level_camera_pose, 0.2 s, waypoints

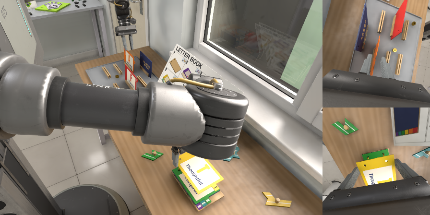R 95 634 460, 0 100 0, 87 0 50, 101. L -186 597 1180, 14 89 -43, -87 -10 -49, 26. Base. Camera 730, 0 67 75, 100 0 0
R524659365500600500587500550101 L453649545514589457413490451026 B500500500

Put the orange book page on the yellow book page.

R524665365500600500587500549091 L453652545
